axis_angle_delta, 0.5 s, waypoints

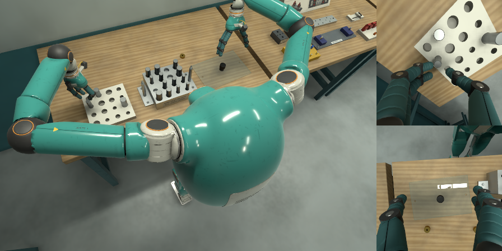R 371 -273 1047, -34 1 -94, 2 100 0, 126, tips 0 -75 146, 12 74 147, -12 74 147. L 419 419 973, 0 0 -100, -71 -70 0, 24, tips 0 21 145, 12 -20 146, -12 -20 146. Base. Camera -211 302 1771, 37 -26 -89, -43 -90 8

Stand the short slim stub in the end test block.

right position: 0.0 0.0 0.0; middle: 0.0 0.0 0.0
left position: -0.2 0.0 -4.0; rotation: 0.20 -0.17 -0.96 0.5; gripper: 2.4; thumb: 0.0 -0.1 0.0; index: 0.0 0.0 0.0; middle: 0.0 0.1 0.0
base: -0.1 0.0 0.0
